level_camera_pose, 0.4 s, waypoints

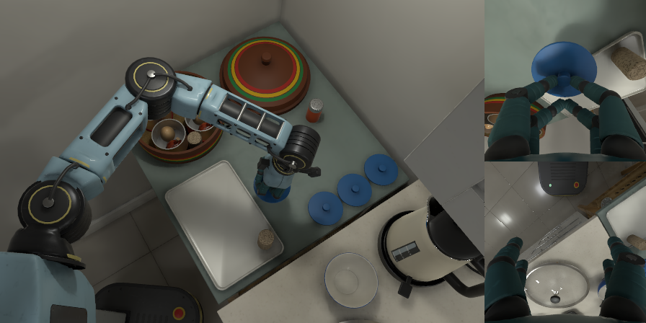R -41 799 -72, 0 100 0, 8 0 100, 112, tips 19 -66 131, 19 66 131, -19 66 131, -19 -66 131. L 58 930 327, -25 97 2, -8 0 -100, 14, tips 18 13 131, 19 -17 132, -19 -6 128, -19 5 128. Base. Camera 1898, 0 93 38, 100 0 0
R490700232500600500508500600112t500500500i500500500m500500500r500500500 L514733332475597502492500400014t500500500i500500500m500500500r500500500 B500500500

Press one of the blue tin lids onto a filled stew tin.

L489733362475597495521500402000t500486494i500524490m500511494r500489494
